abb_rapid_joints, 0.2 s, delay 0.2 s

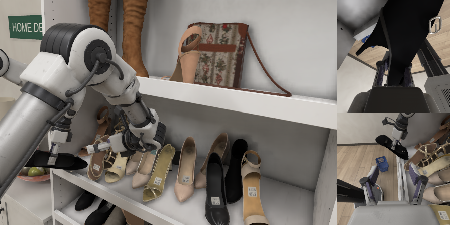R joints 147 3 103 71 -73 46, 543 -66 1329, 0 92 -39, 100 0 0, 77. L joints 137 -7 89 2 -65 -25, 544 215 1186, -29 9 -95, -47 -88 6, 21. Torso joints 816. Camera 44 -607 1630, 84 49 -24, 52 -85 7
T_ROB_R: MoveAbsJ [146.6,3.1,103.4,70.6,-72.8,45.7], vmax, fine, tool0;
T_ROB_R: g_MoveTo 76.6;
T_ROB_L: MoveAbsJ [137.2,-7.2,88.5,1.7,-65.3,-25.2], vmax, fine, tool0;
T_ROB_L: g_MoveTo 21.4;
Set_torso [815.6];

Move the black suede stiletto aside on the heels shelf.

T_ROB_R: MoveAbsJ [146.7,3.2,103.5,70.6,-72.8,45.6], vmax, fine, tool0;
T_ROB_L: MoveAbsJ [132.9,-4.2,79.6,3.7,-60.6,-13.1], vmax, fine, tool0;
T_ROB_L: g_MoveTo 11.7;
